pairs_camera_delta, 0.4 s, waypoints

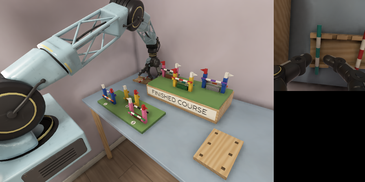R 138 -113 1141, 9 85 51, -78 -26 57, 21, tips 0 -27 176, 30 124 157, 0 18 178, -30 125 157. Base. Camera 544, -12 -86 -50

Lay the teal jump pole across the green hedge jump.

position x=+3 y=+2 z=-1 rotation rx=+0.0 ry=-0.1 rz=-0.1 grip=-6 thumb thumb_x=+0 thumb_y=+6 thumb_z=-1 index index_x=+0 index_y=+0 index_z=+0 middle middle_x=+0 middle_y=-3 middle_z=-1 ring ring_x=+0 ring_y=+0 ring_z=+0 | base forward=+0 left=+0 turn_left=+0.0
